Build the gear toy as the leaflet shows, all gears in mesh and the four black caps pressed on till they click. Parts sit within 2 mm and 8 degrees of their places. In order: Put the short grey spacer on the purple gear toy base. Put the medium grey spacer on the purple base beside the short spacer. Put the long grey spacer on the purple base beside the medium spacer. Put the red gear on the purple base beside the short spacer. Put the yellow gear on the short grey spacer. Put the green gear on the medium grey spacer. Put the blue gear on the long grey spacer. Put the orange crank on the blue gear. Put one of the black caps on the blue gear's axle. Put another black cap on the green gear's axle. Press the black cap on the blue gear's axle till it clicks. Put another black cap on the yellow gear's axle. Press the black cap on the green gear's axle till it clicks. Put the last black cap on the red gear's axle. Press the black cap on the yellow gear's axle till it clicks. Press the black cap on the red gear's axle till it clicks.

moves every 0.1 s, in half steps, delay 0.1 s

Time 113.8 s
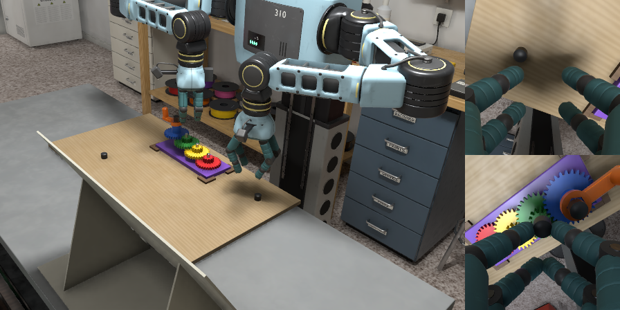C529 R478621514499600501486499599011t518487631i519514631m481507630r481494630e430563573 L515631472500600500407500538031t519524631i519476632m481476631r481523632e587570448

R509528502498514499500 L513526485
Rt500503499i500494498m500497499r500503499 L507514495
hold
hold
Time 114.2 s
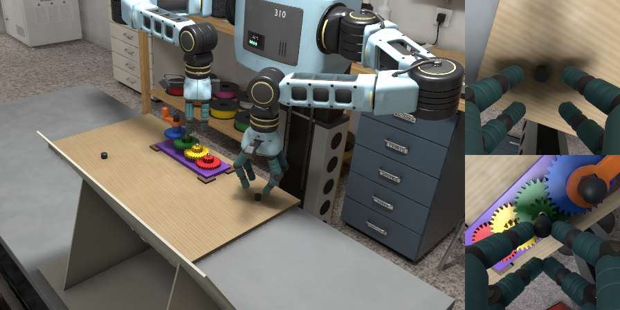C529 R481626514500600500495500600011t518486631i519514631m481507630r481494630e431566571 L518636468500600500407500538031t519524631i519476632m481476631r481523632e592571449

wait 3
L499498504
R498500506 L498498506
hold
L498498506
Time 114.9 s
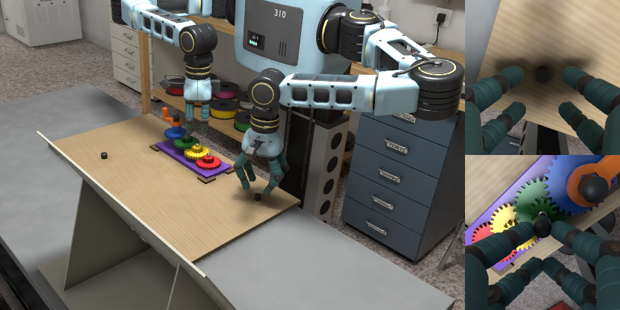C529 R481627514500600500495500600011t518486631i519514631m481507631r481494630e431566571 L518637468500600500407500538031t519524631i519476632m481476631r481523632e592571449

hold
hold
L500498503
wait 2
R496502502
R494504501
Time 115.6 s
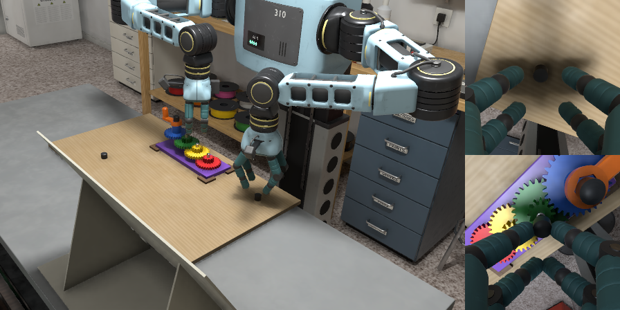C529 R481627514500600500495500600011t518486631i519514631m481507631r481494630e431566571 L518636468500600500407500538031t519524631i519476632m481476631r481523632e591571449

R494504501
hold
hold
hold
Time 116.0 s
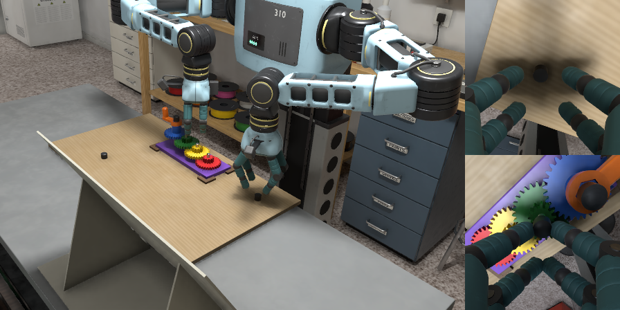C529 R480627514500600500495500600011t518486631i519514631m481507631r481494630e430567572 L518636468500600500407500538031t519524631i519476632m481476631r481523632e591571449

R499500502 L505512512
L509524520
R497504503 L511528522
R497506503 L507526516
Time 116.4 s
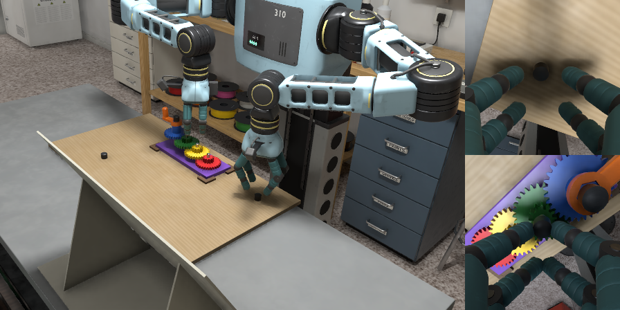C529 R480628514500600500495500600011t518486631i519514631m481507631r481494630e430567572 L519639470500600500407500538031t519524631i519476632m481476631r481523632e591572449

R497508503 L505522509
R499508502 L503520505
R499508502 L503516503
R500508503 L500510503
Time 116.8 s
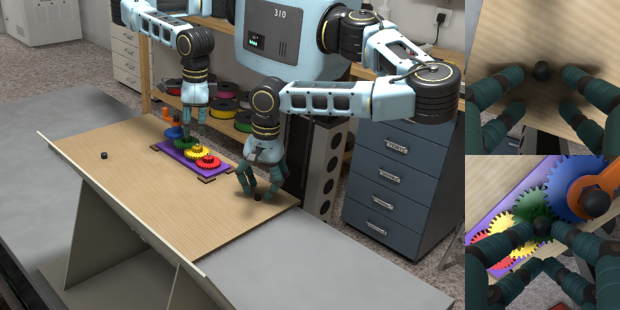C529 R479629514500600500495500600011t518486631i519514631m481507631r481494630e430567572 L520642471500600500407500538031t519524631i519476632m481476631r481523632e591573449

R500506503
hold
R500502503
Rt500502500i500495498m500498499r500502499 Lt500495500i500506499m500505500r500494499
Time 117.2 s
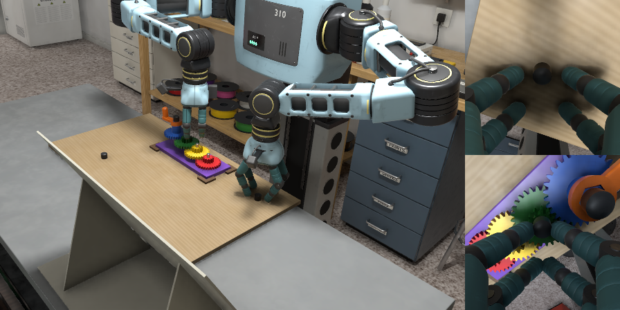C529 R479630514500600500495500600011t518486631i519514631m481507631r481494630e430568572 L520643471500600500407500538031t519524631i519476632m481476631r481523632e591573449

Rt500501500i500498500m500499500r500501500
Rt500499500i500501500m500501500r500499500 Lt500495500i500506500m500505500r500494500
R499498502t500497500i500504500m500503500r500497500 Lt500495500i500505500m500505500r500495500
Rt500495500i500505500m500505500r500495500 Lt500495500i500505500m500505500r500495500
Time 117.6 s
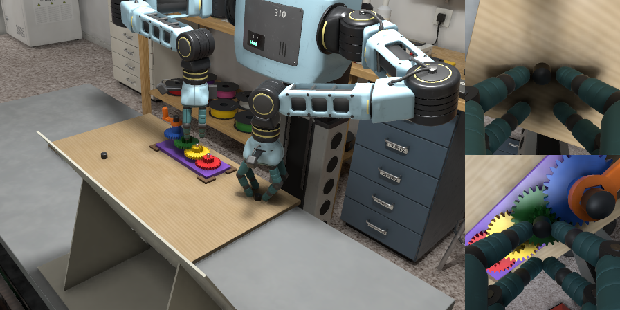C529 R479630514500600500495500600014t518485631i519515632m481508631r481493631e430568572 L520644471500600500407500538020t519518631i519482631m481481631r481518631e591573449

Rt500493499i500507499m500511500r500489500 Lt500495500i500505500m500505500r500495500
Rt500497499i500503499m500510500r500490500 Lt500495500i500505500m500505500r500495500
Ri500501500 Lt500500499i500500499m500505500r500495500
Rt500501500r500496500 Lt500500499i500500499m500505500r500495500
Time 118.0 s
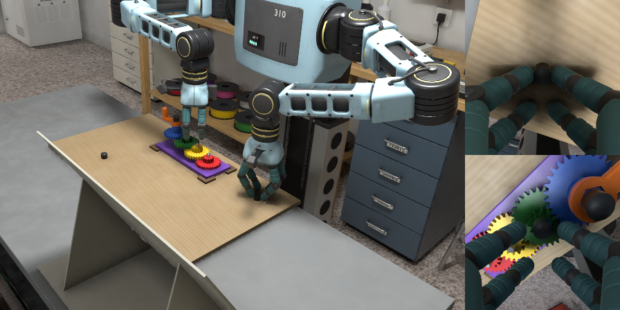C529 R479630514500600500495500600025t518479631i519520631m481517631r481483631e430568572 L520643471500600500407500538013t519514632i519485632m481487631r481512631e591573449

R502496504 Lm500505500r500495500
R502490504m500501500 Lm500505500r500495500
R503480503 Lm500505500r500496500
R500474503t500504500i500494499m500496500r500504500 Lt500498500i500504499m500503499r500497499
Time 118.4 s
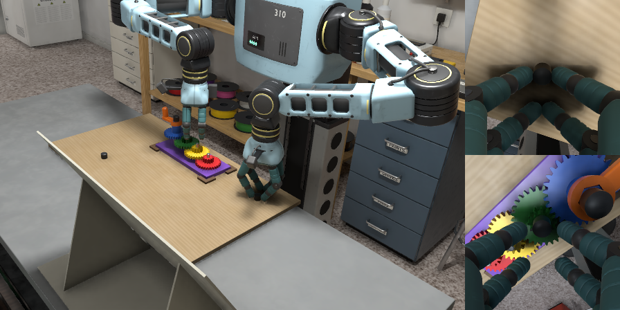C529 R479629514500600500495500600024t518480631i519520631m481520631r481480631e430567572 L520643471500600500407500538014t519515631i519484631m481492631r481507631e591573449

R498478509i500494499 Lt500496499i500507498m500505497r500494497
R493484518t500504500i500495500m500496500r500504500
R493494521t500504500i500496500m500496500r500504500 Lt500495498i500507498m500506497r500494497
R496500517t500504500i500496500m500496500r500504500
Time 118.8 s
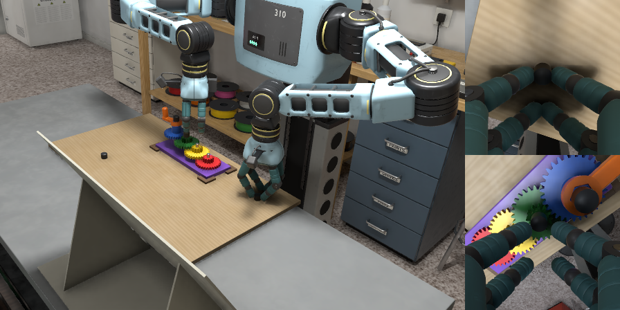C529 R479626515500600500495500600014t518484631i519515631m481516631r481484631e430566573 L520644471500600500407500538012t519514631i519486631m481493631r481505631e591573449

R497506510t500500501i500499500m500499500r500501500
R499510504t500503499i500494498m500494498r500506498 Lt500496499
R500514500t500502500i500499500m500498500r500502500
R501518498t500503499i500496499m500496499r500504499
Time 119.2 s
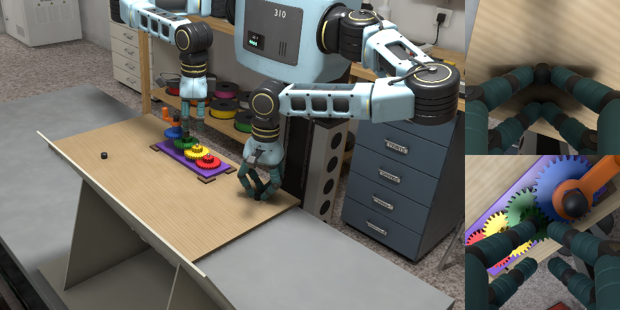C529 R478627516500600500495500600007t518487630i519511630m481511630r481489630e429566574 L520643471500600500407500538012t519514631i519486631m481493631r481505631e591573449

Rt500503499i500496499m500496499r500504499
L500500503
Ri500497499m500497499
R499512507
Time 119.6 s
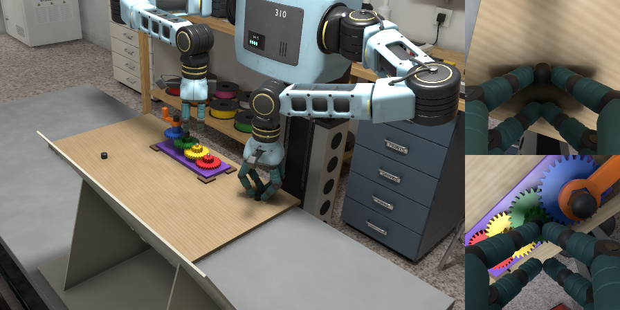C529 R478627515499600499495501600000t519491629i519507629m481508629r481492629e429567574 L520644471500600500407500538012t519514631i519486631m481493631r481505631e591573449

Re499500502
hold
hold
hold
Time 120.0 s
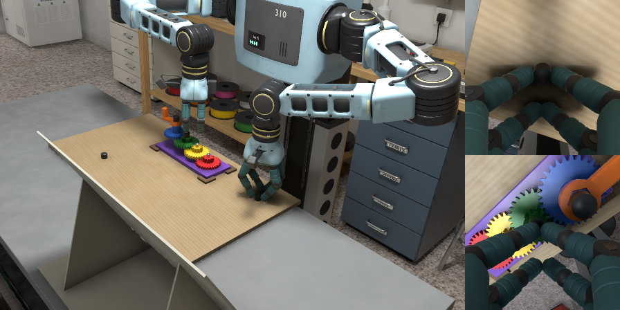C529 R478627515499600499495501600000t518491628i519506629m481507629r481492629e429566574 L520644471500600500407500538012t519514631i519486631m481493631r481505631e591573449

R500500510t500500501i500501500m500500499
R500492510m500501500r500499500
R500488503t500498502i500504501m500504501r500497501
R499488492t500493502i500509502m500509502r500491502
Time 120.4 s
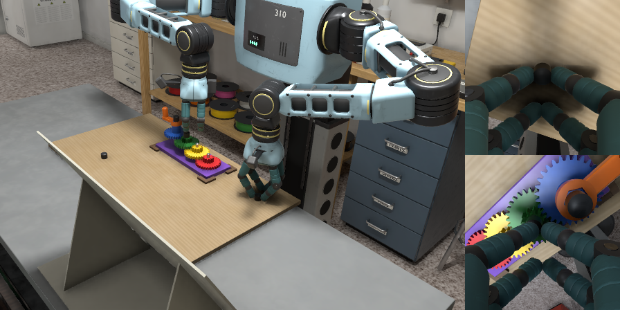C529 R478627516499600500495500600001t518490630i519507629m481508629r481492629e429566574 L520644471500600500407500538012t519514631i519486631m481493631r481505631e591573449

R501496486t500490502i500513502m500512502r500488502
R503506487t500492500
R504516493t500496500
R503522497
